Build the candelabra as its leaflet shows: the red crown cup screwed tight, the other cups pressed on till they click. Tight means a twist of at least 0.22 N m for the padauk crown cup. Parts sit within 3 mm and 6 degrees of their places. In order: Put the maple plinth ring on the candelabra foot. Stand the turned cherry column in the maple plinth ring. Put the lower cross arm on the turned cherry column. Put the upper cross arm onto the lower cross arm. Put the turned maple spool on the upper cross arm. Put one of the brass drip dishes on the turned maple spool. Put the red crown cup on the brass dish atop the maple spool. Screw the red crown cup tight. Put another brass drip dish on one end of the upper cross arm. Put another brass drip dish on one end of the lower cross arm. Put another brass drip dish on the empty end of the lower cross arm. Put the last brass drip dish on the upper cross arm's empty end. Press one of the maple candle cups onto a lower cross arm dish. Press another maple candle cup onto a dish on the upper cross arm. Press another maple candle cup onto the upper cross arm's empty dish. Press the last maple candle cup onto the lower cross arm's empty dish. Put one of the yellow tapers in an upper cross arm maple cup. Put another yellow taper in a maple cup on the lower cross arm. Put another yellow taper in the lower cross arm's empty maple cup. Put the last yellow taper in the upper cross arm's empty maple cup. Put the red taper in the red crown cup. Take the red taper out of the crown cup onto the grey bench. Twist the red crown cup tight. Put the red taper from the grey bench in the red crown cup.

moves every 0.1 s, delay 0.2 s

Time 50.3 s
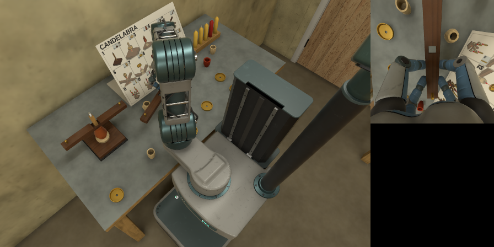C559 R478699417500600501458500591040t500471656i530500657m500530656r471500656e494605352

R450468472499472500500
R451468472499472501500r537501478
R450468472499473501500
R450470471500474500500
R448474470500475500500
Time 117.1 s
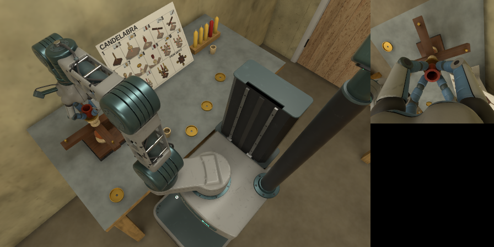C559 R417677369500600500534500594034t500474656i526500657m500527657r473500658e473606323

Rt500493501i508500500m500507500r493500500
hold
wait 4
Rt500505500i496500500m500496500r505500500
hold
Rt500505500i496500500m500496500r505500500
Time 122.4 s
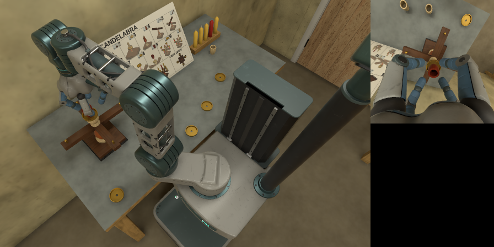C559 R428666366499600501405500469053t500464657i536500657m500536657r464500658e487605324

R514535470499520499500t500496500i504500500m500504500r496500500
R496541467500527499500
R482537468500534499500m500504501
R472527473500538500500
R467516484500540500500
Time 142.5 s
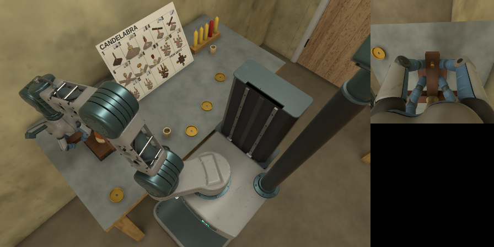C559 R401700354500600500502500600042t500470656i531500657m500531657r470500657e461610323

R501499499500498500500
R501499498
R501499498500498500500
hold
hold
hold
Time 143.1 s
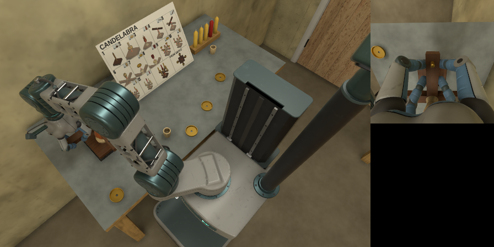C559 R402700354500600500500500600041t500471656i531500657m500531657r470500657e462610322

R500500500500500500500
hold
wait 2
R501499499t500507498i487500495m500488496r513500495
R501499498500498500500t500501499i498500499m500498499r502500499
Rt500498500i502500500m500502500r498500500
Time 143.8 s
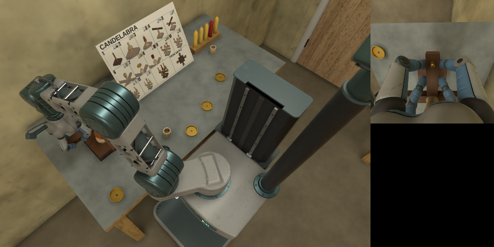C559 R401700354500600500501500600042t500470657i532500657m500531657r470500657e462610322

Rt500496500i503500500m500503500r496500500
Rt500492500i507500500m500507500r491500500
Rt500492501i507500500m500508500r490500500
Ri506500500m500508500r493500500
Ri504500500m500502500r498500500
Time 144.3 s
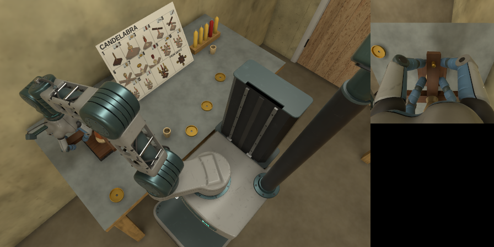C559 R402700353500600500499500600057t500463657i539500658m500539657r462500657e462610322

R500500500t500499500i500500499
Rt500499500i498500500
R500495500i498500500
R500482500
R500469500
R501458501
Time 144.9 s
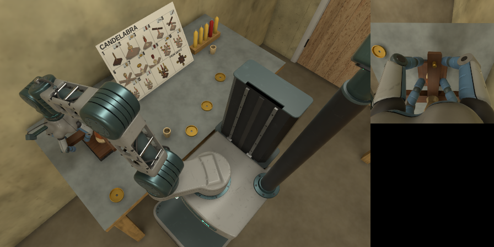C559 R402699353500600500499500600062t500460657i541500657m500541657r460500657e463609322

R503450504500501499500t500505500i495500500m500496500r505500500
R509446511500503499500
R516450518500503500500t500505500i495500500m500496500r505500500
R524464526500503500500t500502500
R529481529500503499500t500509497i486500496m500486496r514500496
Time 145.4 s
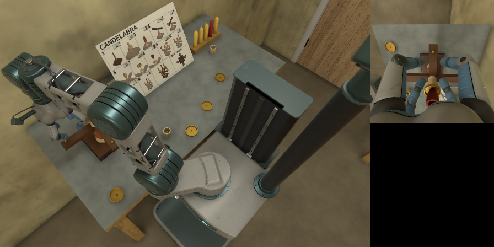C559 R404674356500600500501500600055t500464657i537500657m500538657r464500657e469607322

R528497528499503499500t500502499i497500499m500497499r503500499
R522505521t500498501i502500501m500501501r498500501
R512504511m500505502
hold
hold
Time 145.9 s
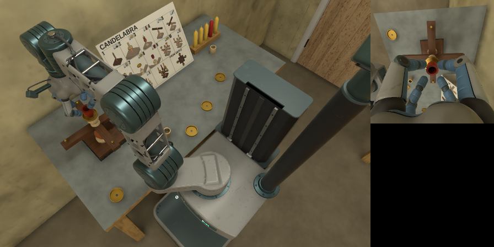C559 R417668369500600500505500600047t500467657i532500657m500533656r468500657e474606324

Rr499500500
R500504500
R500514500
R500521500
R500520499
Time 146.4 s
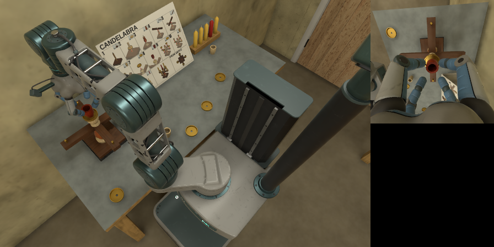C559 R417669369500600500505500600050t500465658i534500658m500534657r466500658e474606324

R500515499
hold
R500502500
hold
Rt500506500i495500500m500496500r505500500
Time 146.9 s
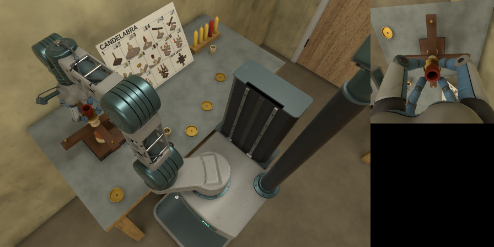C559 R417677369500600500505500600050t500465658i534500658m500534657r465500658e473606324

hold
Rt500506500i494500500m500496500r505500500
Rt500506500i494500500m500496501r505500500
Rt500506500i495500500m500496501r505500500
Rt500506500i494500500m500495500r505500500
Rt500501500i494500500m500494500r505500500
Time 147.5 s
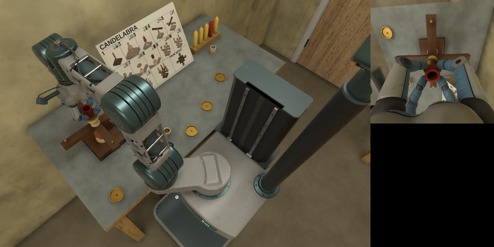C559 R417677369500600500505500600036t500474658i527500658m500529658r472500658e473606324

Rt500500499i499500499m500497499r501500499
Rt500509496i489500495m500489495r511500495
Rt500518491i477500487m500477488r523500488
Rt500524488i467500480m500468481r533500481
hold
hold
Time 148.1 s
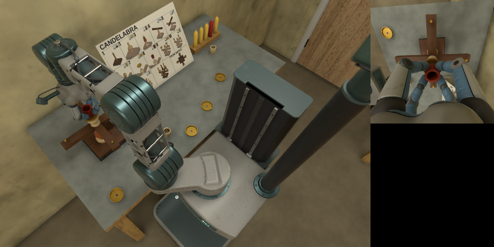C559 R417677369500600500505500600028t500477657i524500657m500525657r476500657e473606324

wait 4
R500499501500497500500
R500499501500493500500
R500499501500492500500
R500499501501492500500
R500499501501492500500
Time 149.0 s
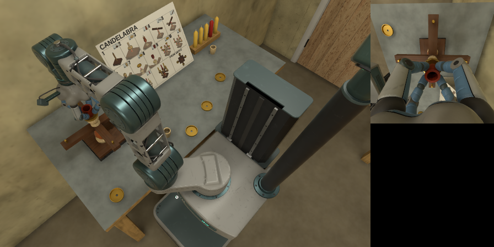C559 R417677369500600500498500600028t500477657i523500657m500525657r476500657e473606324

R500499501500492501500
R500499501500491501500
R500499501500491500500
R500499501500491500500
R500499501500491500500
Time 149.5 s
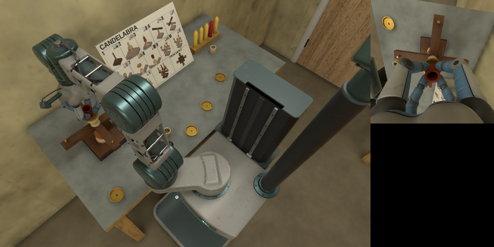C559 R417677369500600500484500599028t500477657i524500657m500525657r476500657e474606324

R500499501500491500500
R500499501500492500500
R500499501500492500500
R500499501500491500500
R500499501500491500500
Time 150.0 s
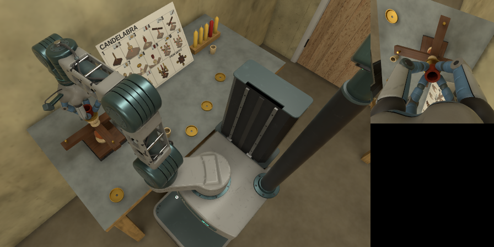C559 R417677369500600500471500596028t500477657i523500657m500525657r476500657e474606325

R500499501500491501500
R500499501500492501500
R500499501501492500500
R500499501501491500500
R500499501500491500500
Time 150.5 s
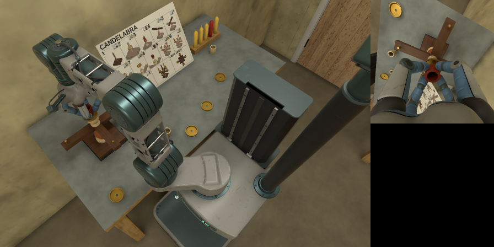C559 R417677369500600500458500591028t500477657i524500657m500525657r476500657e474606325

R500499501500491500500
R500499501500491500500
R500499501500492500500
R500499501500493500500
hold
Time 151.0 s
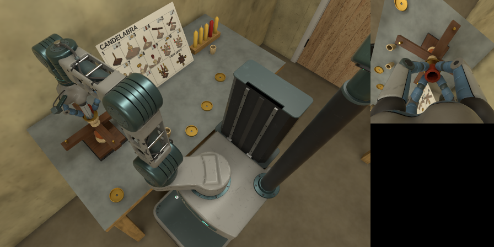C559 R417677369500600500445500583028t500477657i524500657m500525657r476500657e474606325

R500499500500498501500t500521489i468499481r531499481
Ri468499481r531499482
Ri468499481r531499481
Ri468499481r531499482
Ri468499481r531499482
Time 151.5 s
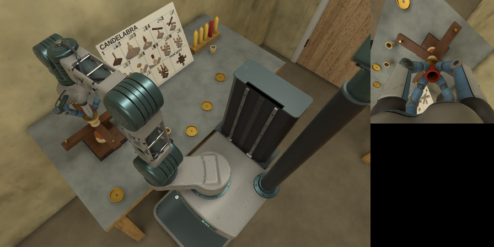C559 R417677369500600500442500582028t500477657i524500657m500525657r476500657e475606325

R499499501500500500500i468499481r531499482
R499499501500511500500i468499481r531499481
R500499501500524500500i468498481r531498481
R500499501500521500500i468498481r531498481
R500499500500510500500i468498481r531498481
Ri468498481r531498481
Ri468498481r531498481
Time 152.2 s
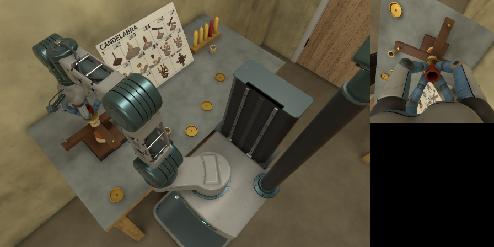C559 R417677369500600500463500593028t500477657i524500657m500525657r476500657e474606325

Ri468498481r531498481
Ri468498481r531498481
R500499501i468498481r531498481
R500498501i468498481r531498481
Ri468498481r531498481
Ri468498481r531498481
Ri468498481r531498481
Ri468498481r531498481
R500498501501506500500i468498481r531498481
R500498501501519500500i468498481r531498481
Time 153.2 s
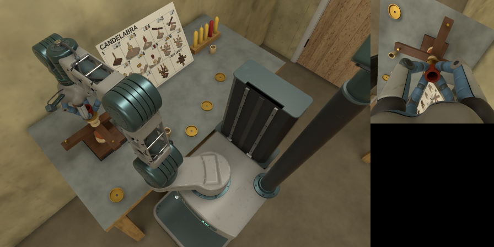C559 R417677369500600500464500593028t500477657i524500657m500525657r476500657e474606325

R500498501500525500500i468498481r531498481
R500498501500516500500i468498481r531498481
Ri468498481r531498481
Ri468498481r531498481
Ri468498481r531498481
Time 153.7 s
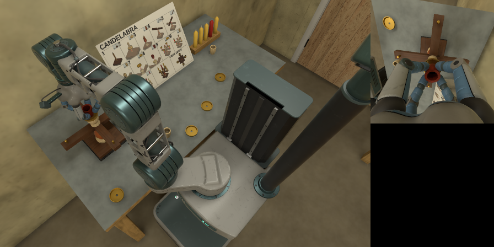C559 R417677369500600500487500599028t500477657i524500657m500525657r476500657e473606324

Rt500513494i480498490m500480490r520498490
R500499501t500502499i496500499m500497499r504500499
Rt500498500i502500500m500502500r498500500
Rt500497500i504500500m500504500r496500500
Rt500492500i507500500m500508500r492500500
Rt500488500i512500500m500510500r489500500
Rt500489500i509500500m500507500r492500500
Rt500495500i505500500m500504500
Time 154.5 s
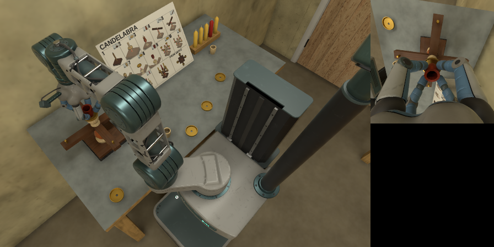C559 R417677369500600500488500599042t500470657i530500658m500531657r470500657e473606324

hold
Rt500501500
Rt500501500
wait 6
R500501499
hold
R500500500
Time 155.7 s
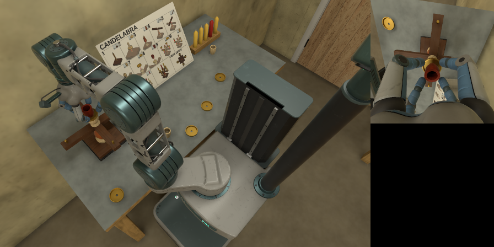C559 R417677369500600500488500599054t500463658i536500658m500536657r464500657e473606324

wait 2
R500490500
R501479500
R506474505500503500500
R512476512500506500500
R523478523500510500500
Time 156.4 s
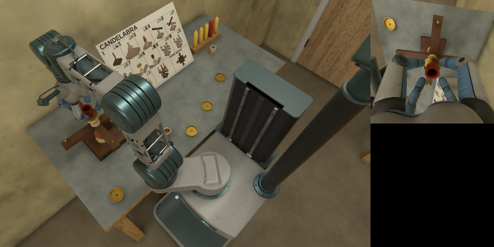C559 R418672369500600500488500599054t500463658i536500658m500536657r464500657e474606324

R535480533500514500500
R543487538500516500500
R547496539500517500500
R548508537500518500500
R548518535500518500500
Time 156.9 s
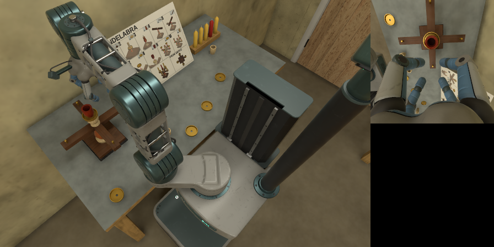C559 R434662384500600500511500599054t500463658i536500658m500536657r464500657e479605328

R547526532499517500500
R546529530500516500500t500498500i502500500m500502500r498500500
R546531528500515499500
R546532527500514499500
R545532528501513500500
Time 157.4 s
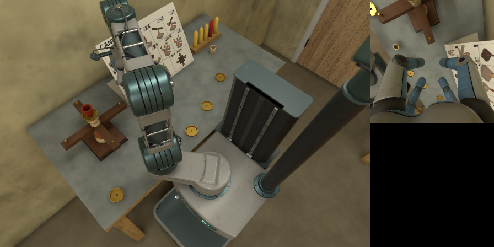C559 R459673402499600500542501591056t500462658i537500658m500537658r463500657e482605335

R545532528501512500500
R547531527501510499500
R548530528501509499500
R548527529501509499500
R548526530501508499500
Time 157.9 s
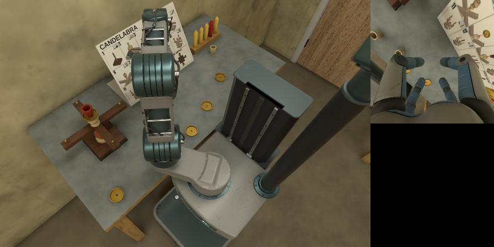C559 R484690417500600499560501580058t500461658i538500658m500538658r462500658e486606350

R549524530501507500500
R549523531501506500500
R550523531501505500500
R549522531500504499500
R549522532500504499500
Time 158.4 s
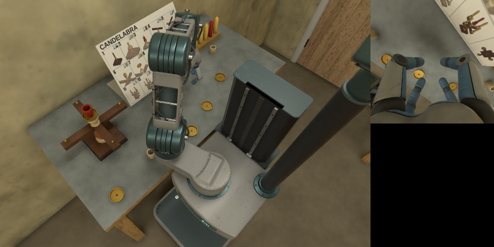C559 R510704433499600500571501571058t500461658i538500658m500538658r462500658e496611371

R549522532501504500500
R549522531501503500500
R548522530501502499500
R540520527501502499500
R531516521
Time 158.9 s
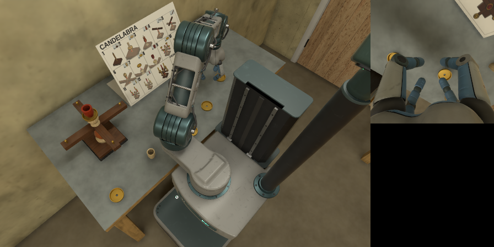C559 R536716450500600499575501566058t500461658i538500658m500538658r462500657e513621392

R518509512
R506503505
hold
R499500500
R500501500
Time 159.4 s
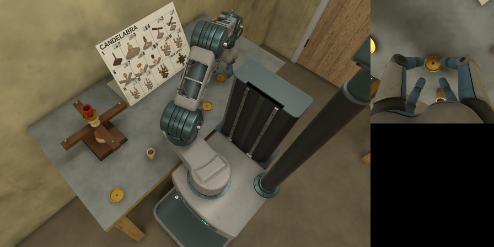C559 R547721457500600500576500564058t500461658i538500658m500538658r462500657e520626398

R499508501
R498517502
R498520501
R499518500
R500511500
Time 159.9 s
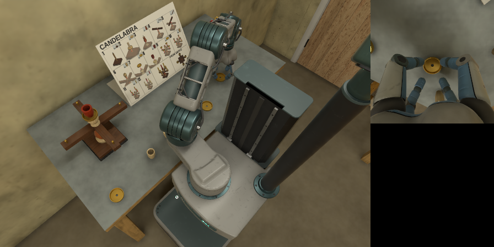C559 R547726458500600500576500565058t500461658i538500658m500538658r462500657e520628400

R500505500
hold
Rt500504500i496500500m500496500r504500500
Rt500505500i494500500m500495500r505500500
R500500500t500505500m500495500r505500500
